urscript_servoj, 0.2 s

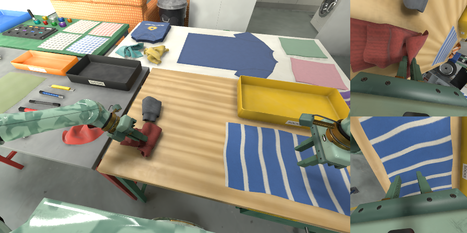R joints 72 76 -79 123 108 -94 -8, 377 -334 973, 5 7 -100, 99 -12 4, 40. L joints 50 63 -75 108 115 -49 41, 392 187 888, 6 -69 -72, 7 -72 69, 10. Torso joints 375. Base. Head 10 52. Camera 127 13 1405, 61 11 -79, 17 -99 0
servoj([1.2504, 1.3267, -1.3725, 2.1442, 1.8797, -1.6349, -0.1410]) # right
rq_move(162) # right
servoj([0.8745, 1.1038, -1.3165, 1.8812, 2.0111, -0.8514, 0.7203]) # left
rq_move(232) # left
set_torso([0.375])
set_base([0.000, 0.000, 0.0000])
set_head([0.1734, 0.9071])

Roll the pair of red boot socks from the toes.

servoj([0.8555, 1.1055, -1.3069, 1.8684, 2.0381, -0.8353, 0.6774]) # left
rq_move(242) # left
